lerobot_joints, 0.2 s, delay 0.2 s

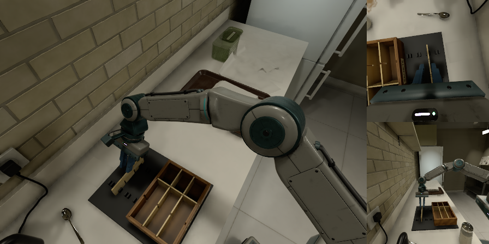R joints 8 60 32 64 -2 61 -93, 691 187 106, -9 42 -90, 97 23 1, 18. Torso joints 580. Camera 340 254 734, 46 -41 -78, -65 -76 1
{"j1.pos": 7.8, "j2.pos": 60.0, "j3.pos": 32.2, "j4.pos": 64.0, "j5.pos": -2.0, "j6.pos": 61.4, "j7.pos": -92.7, "grip.pos": 16, "t1.pos": 580.2}

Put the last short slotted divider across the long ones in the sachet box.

{"j1.pos": 7.0, "j2.pos": 62.8, "j3.pos": 32.4, "j4.pos": 60.8, "j5.pos": -2.9, "j6.pos": 63.0, "j7.pos": -95.4, "grip.pos": 16, "t1.pos": 580.2}
